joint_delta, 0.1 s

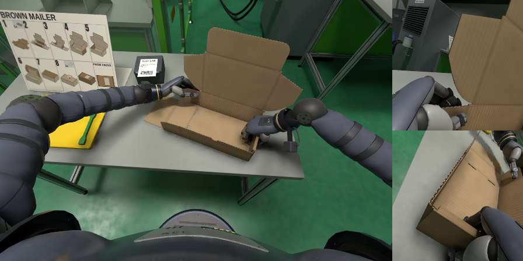R joints 34 55 -51 115 70 -65 -21, 422 -184 817, -5 -11 -99, 37 92 -12, 5, tips 15 41 123, 21 60 123, 4 61 123, -12 62 121, -28 63 109. L joints 65 32 -102 62 21 41 109, 600 36 863, -22 -89 -39, -87 36 -33, 0, tips 18 -46 122, 20 -59 125, 4 -52 125, -12 -47 120, -27 -53 110. Torso joints 679. Camera 114 5 1375, 53 3 -85, 6 -100 0

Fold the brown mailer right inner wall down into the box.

R495494491485493500493495t501511496i500499501m500500500r500499500l500500500 L496499495495497500501500t492470482i500523490m501516490r501503499l500500500 T499
